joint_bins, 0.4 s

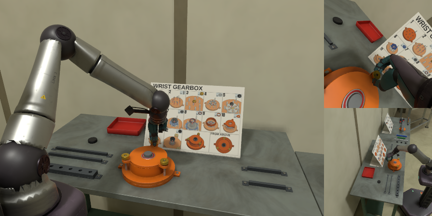R joints -12 49 -52 101 -88 -57 73, 561 -133 88, 0 0 -100, 93 37 0, 21, tips 14 27 124, 24 63 125, 5 64 125, -10 43 56, -22 41 51. Torso joints 716. Base. Camera -298 -445 586, 89 29 -36, 30 -95 -1

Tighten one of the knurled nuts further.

142 134 131 114 114 99 103 82 126 115 130 129 137 130 128 136 130 128 127 128 128 128 128 128 128 128 128
